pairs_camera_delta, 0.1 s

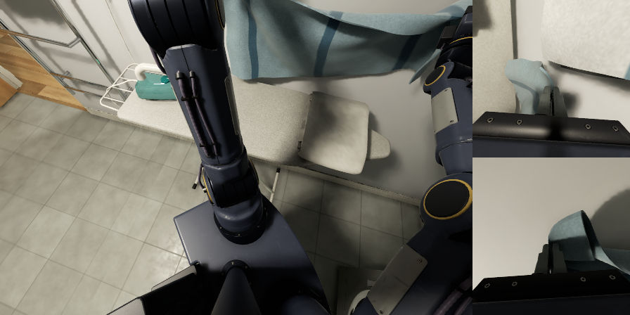R 559 -352 444, 46 -87 17, 45 39 80, 5. L -33 -515 528, 19 -18 96, 23 -95 -23, 3. Camera 1533, 0 -44 -90

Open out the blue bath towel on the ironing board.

R: position x=+2 y=-1 z=+14 rotation rx=-6.1 ry=-3.6 rz=+2.1 grip=-5 | L: position x=+2 y=-1 z=+21 grip=+2
